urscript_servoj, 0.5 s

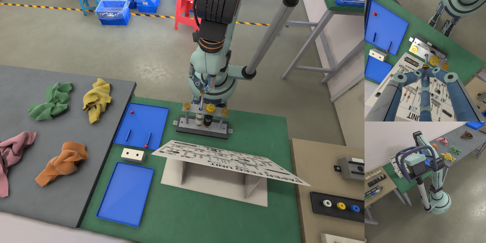R joints 9 -14 83 0 97 -99, 360 -50 1058, 0 -3 -100, 1 100 -3, 2, tips 0 -8 147, 8 5 146, -8 5 146. Torso joints 6. Base. Camera 727 -43 1484, -47 -11 -88, -18 98 -3
servoj([0.1655, -0.2465, 1.4403, 0.0059, 1.7010, -1.7255])
rq_move(252)
set_thumb([0.000, -0.008, 0.147])
set_index([0.008, 0.005, 0.146])
set_middle([-0.008, 0.005, 0.146])
set_torso([0.006])
set_base([0.000, 0.000, 0.0000])

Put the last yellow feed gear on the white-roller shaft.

servoj([0.1634, -0.2564, 1.5020, 0.0054, 1.6493, -1.7238])
rq_move(240)
set_thumb([0.003, 0.007, 0.137])
set_index([-0.013, -0.006, 0.131])
set_middle([0.013, -0.006, 0.131])
